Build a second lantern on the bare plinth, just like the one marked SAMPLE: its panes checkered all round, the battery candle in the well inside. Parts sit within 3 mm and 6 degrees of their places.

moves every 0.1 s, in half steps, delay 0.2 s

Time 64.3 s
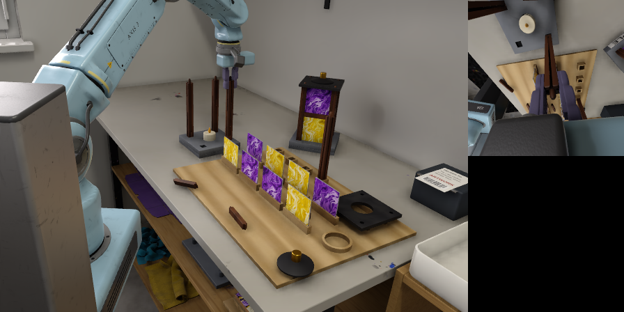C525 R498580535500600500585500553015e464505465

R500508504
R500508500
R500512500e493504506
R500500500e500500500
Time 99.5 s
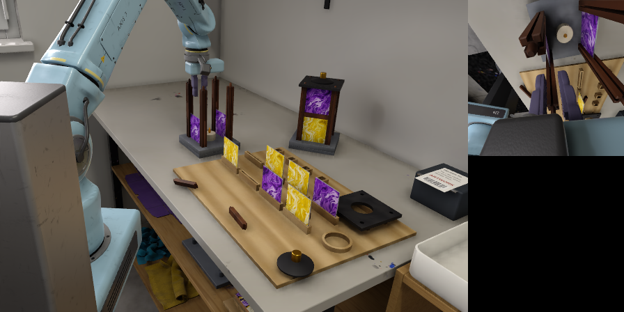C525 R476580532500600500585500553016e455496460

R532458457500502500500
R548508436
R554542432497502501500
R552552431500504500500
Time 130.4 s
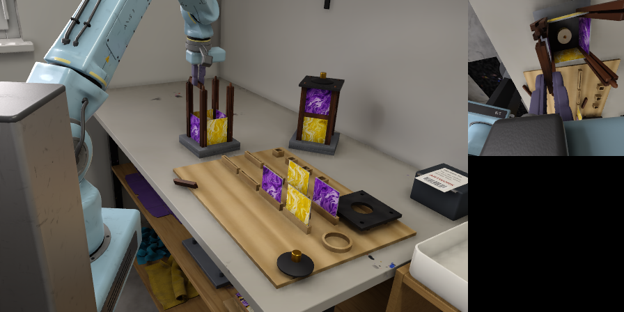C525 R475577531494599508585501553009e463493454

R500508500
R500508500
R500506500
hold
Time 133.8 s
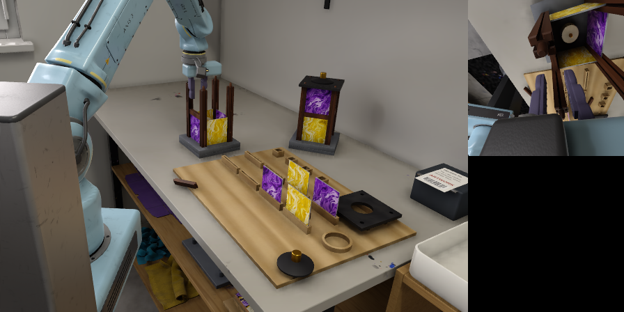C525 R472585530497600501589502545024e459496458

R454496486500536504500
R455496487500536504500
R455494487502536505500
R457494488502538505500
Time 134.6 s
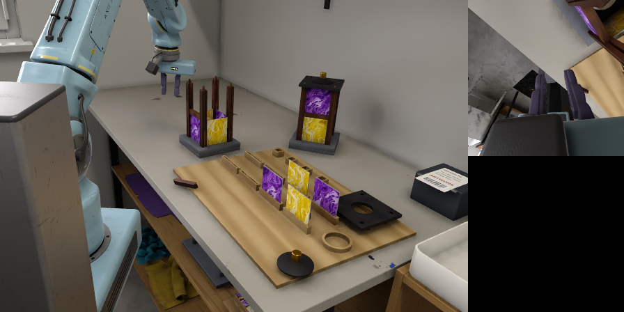C525 R453583524492599506599509490024e447488453

R478504481503536503500
R481506479503536503500
R486508477503536503500
R491510476505536504500
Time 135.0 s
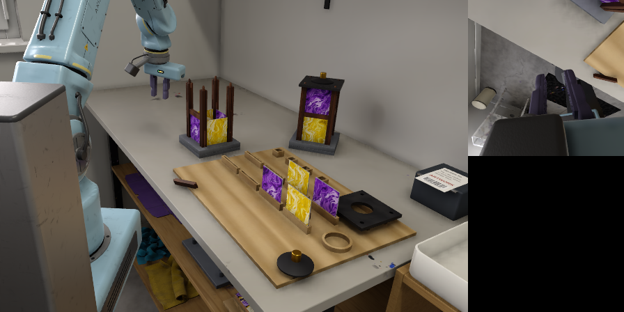C525 R447584520492599511592511463024e442484449

R496512474506538502500
R500514474504536502500
R506516472504536502500
R511518470504536502500
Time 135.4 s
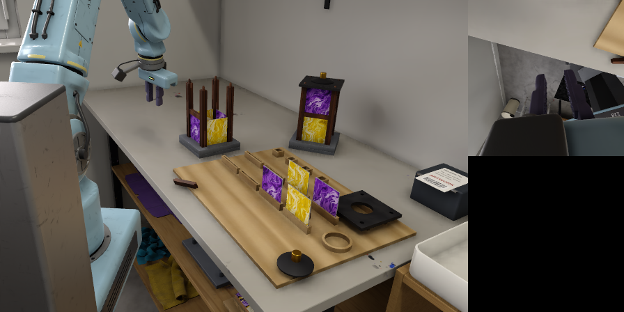C525 R446586514494599516578515439024e439481446

R514520467504536502500
R518522469506536502500
R521524468506538501500
R524524465504538500500
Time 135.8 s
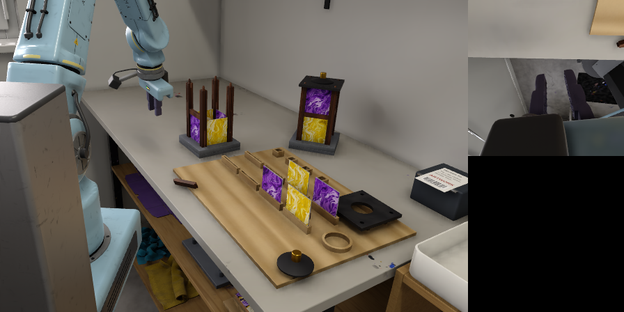C525 R449591507498598521558518420024e438480444

R521524466504538500500
R523522467504536500500
R521522466504536500500
R522524464504538500500
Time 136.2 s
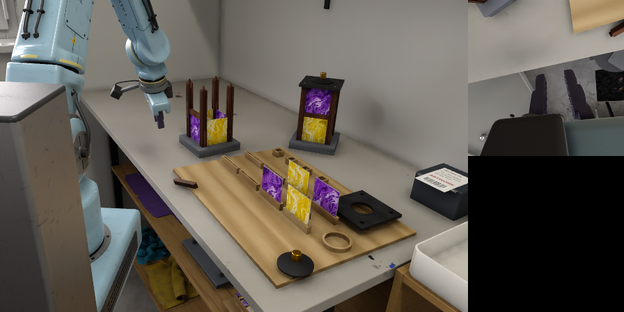C525 R454596500504597524533521408024e437479443

R521524466504536500500
R523524467503536497500
R524524465503538497500
R521522466503536497500
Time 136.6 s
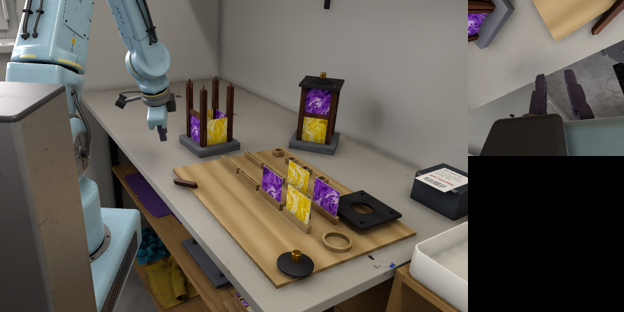C525 R460601492512596525505524403024e436480445

R522524464503536497500
R522524464503538497500
R522524464503538497500
R522524464503536497500
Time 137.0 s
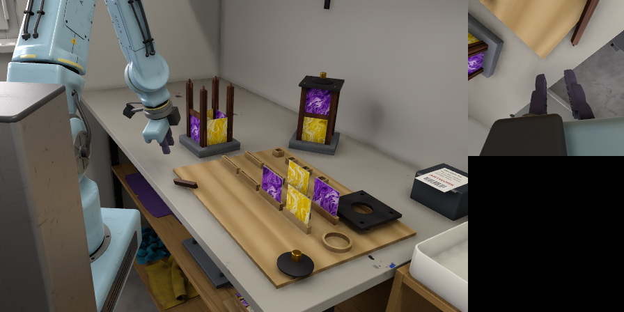C525 R465607484521595523478527406024e437482447

R522526464503536497500
R521528466503536497500
R515530476502524496500
R507530488501512498500
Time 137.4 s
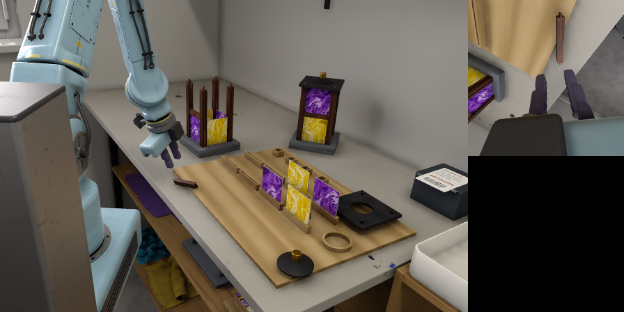C525 R470613476530594518452531418024e441485451

R503520497500506500500
R501506498
hold
hold
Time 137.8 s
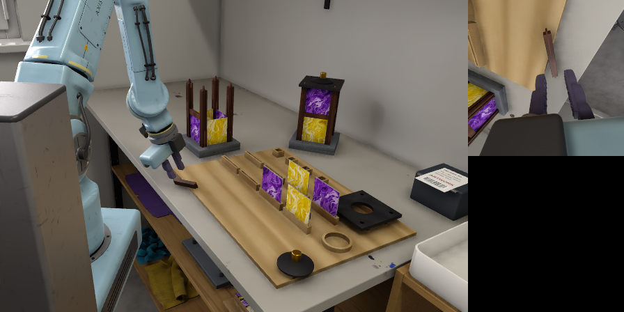C525 R470616475531594516449531420024e444488455

R504510500503500497494
R507522499504500495500
R509530500503500497500
R508528501503500499500
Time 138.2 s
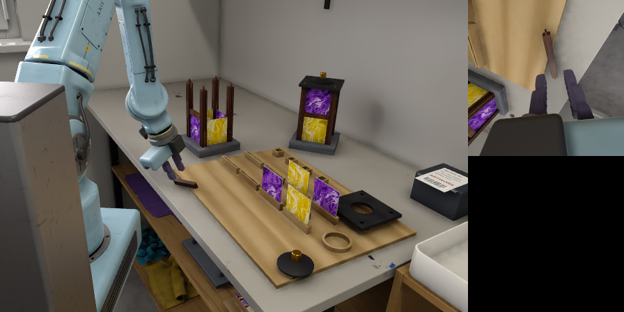C525 R471619474533593518450533420018e447490456

R508524501503500499500
R506518502
R502510501
hold
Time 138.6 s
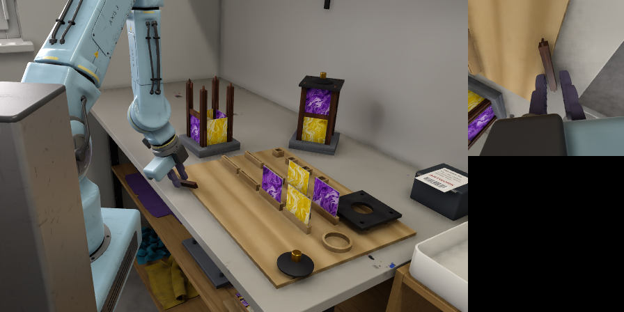C525 R473624475534592520450535421018e452495460

hold
R500500500
R500500500500500500482
hold
hold
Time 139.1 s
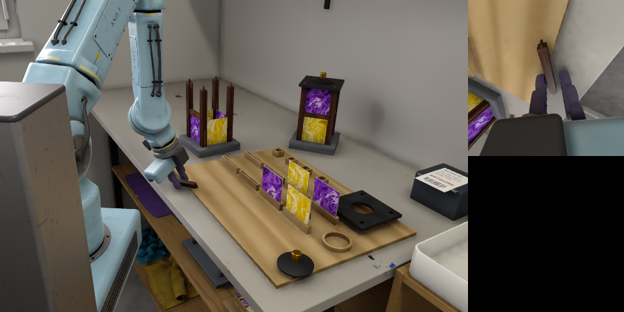C525 R473624475534592520450535421018e452496461

hold
R500496500
R500480500
R500458500
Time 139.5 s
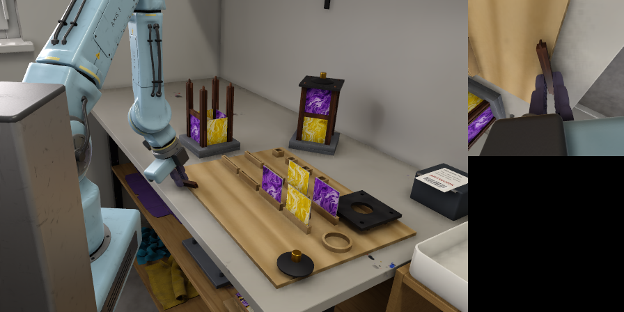C525 R473624475534592520450535421009e452495460

R500432500
R500414500
R499422506498498499500
R501440513497494501500
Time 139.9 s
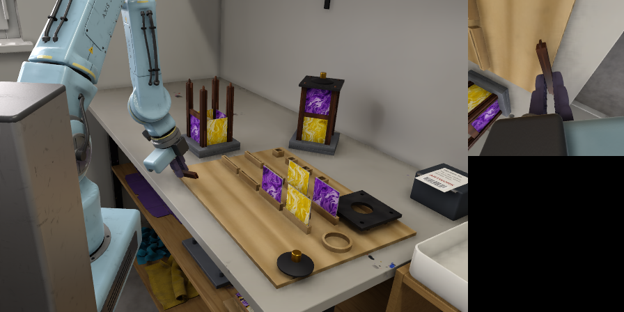C525 R473613475534592520450535421009e443484449

R501448518497492501500
R500446524497490501500
R499440548496480505500e434494486
R503440569493470506500e459500493
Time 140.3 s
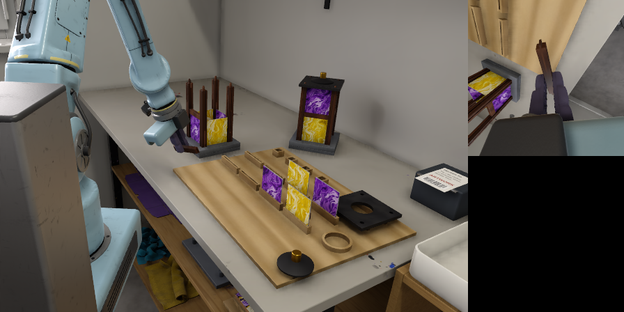C525 R473599478532593520454534418009e427479442

R507448575491468505500e483504504
R503454578489466504500
R502458580489464504500
R503458578489464506500
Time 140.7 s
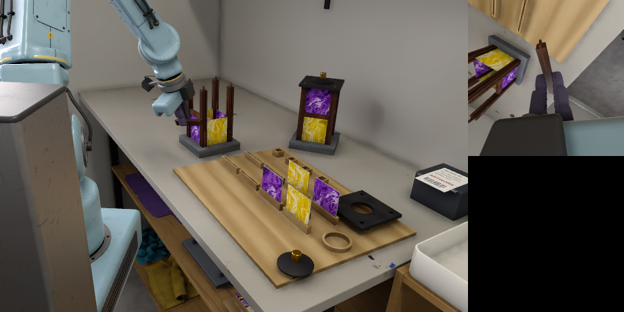C525 R473587492523595521471527408009e421479443

R504460576489466504500
R503460578490466502500
R501458579490464502500
R502460575490464502500
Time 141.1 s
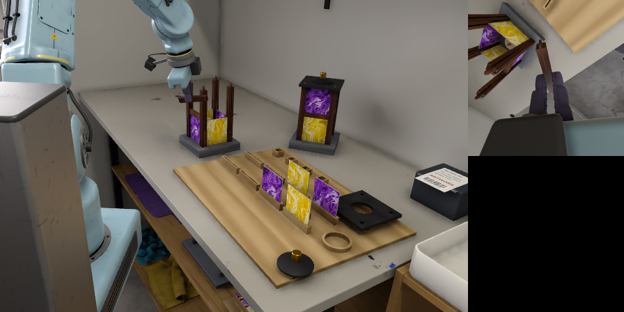C525 R474577510515597518497518402009e425483449

R504466576490466502500
R505472579488466502500
R503484582489464500500
R504498580490466498500
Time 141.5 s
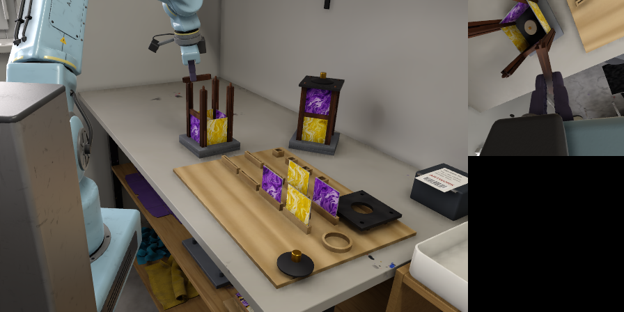C525 R475568529508599511527509404009e430490458

R504510580490468498500
R505518574492470499500
R503524547496480498500
R500522520498492499500
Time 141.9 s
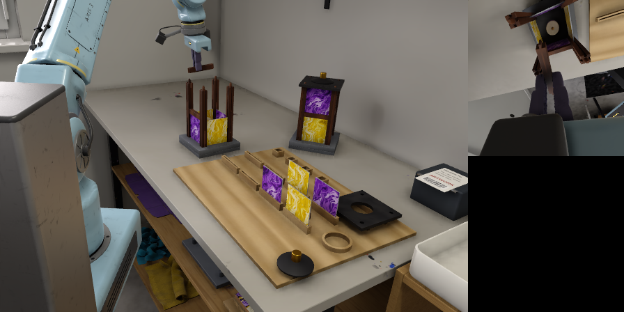C525 R475569545508600506547501412009e437504471

R499516506
R501512503
hold
hold
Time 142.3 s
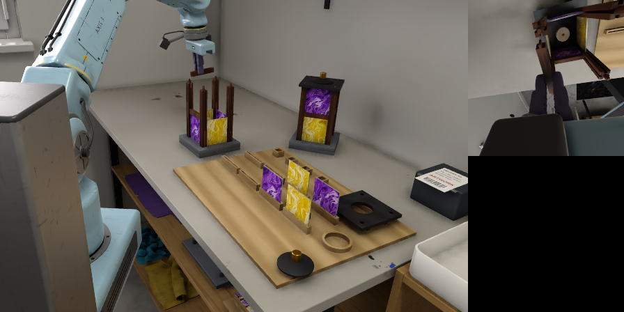C525 R476574549508600505553500415009e438508474

hold
R500500500500498500500
R500504500
R500510500499500502500
R500512500499500502500
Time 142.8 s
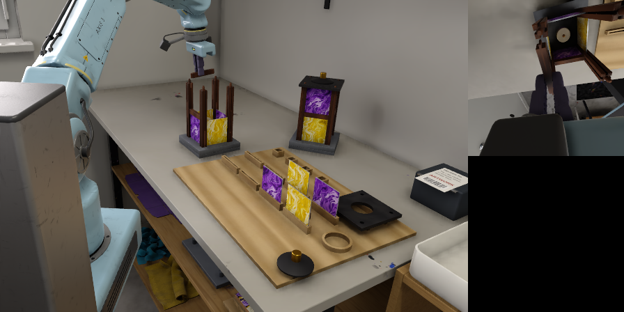C525 R476574549508600505554500416009e438508474

R502510501
R500510500
R500510500
R498508499
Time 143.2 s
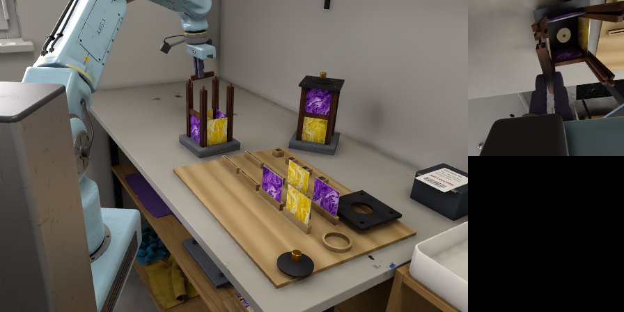C525 R476576549507600504554500416009e439509474

R498506499
R498506499
R500508500
R500508500
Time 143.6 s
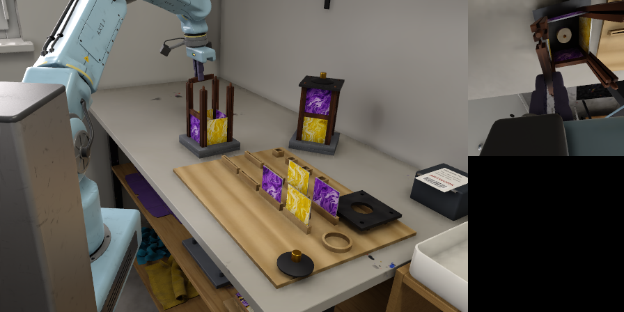C525 R476578549507600504554500416009e439509474

R500506500
hold
hold
R502510501494500508500
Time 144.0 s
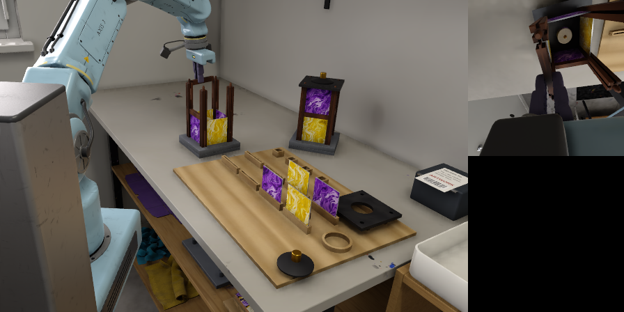C525 R476579549507600504554500416009e439510475

R502524501491500516500
R504542502493500512500
R500554500
R498560499
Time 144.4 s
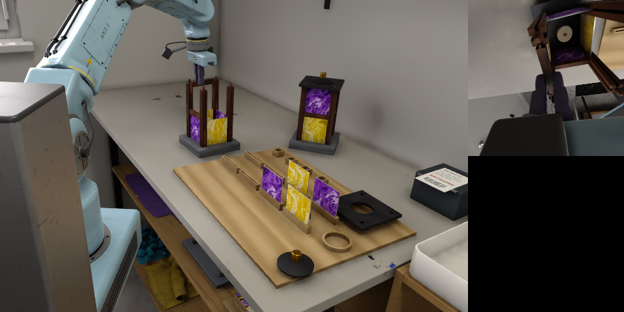C525 R476583549500600500554500416009e443515477

R500560500
R500548500
R499536502
R500522500
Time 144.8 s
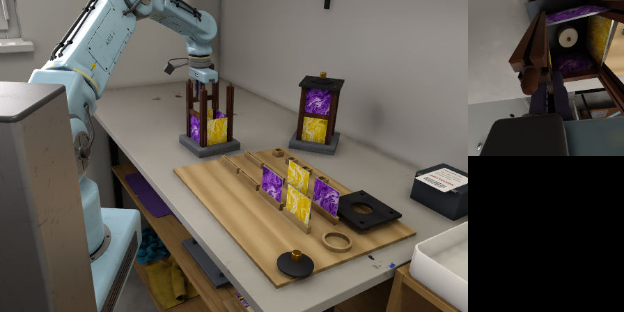C525 R476596549499600499554500416009e443519480

R500514500
R500506500
R500502500
hold
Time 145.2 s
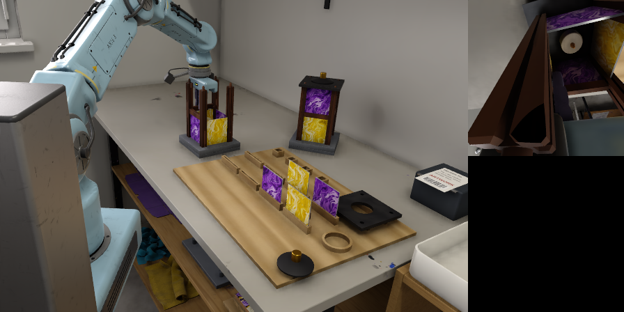C525 R476600549499600499554500416009e443521481

hold
R500500500500500500515
hold
hold
